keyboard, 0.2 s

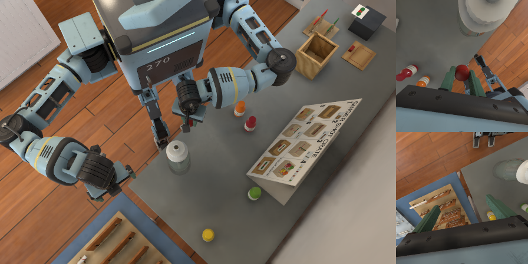R -252 927 181, 0 100 0, 80 0 60, 108. L -30 1027 446, -1 100 0, -95 0 32, 31. Base. Camera 1219, 0 93 37, 100 0 0

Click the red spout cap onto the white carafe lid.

L> a4 r23 s10 x30
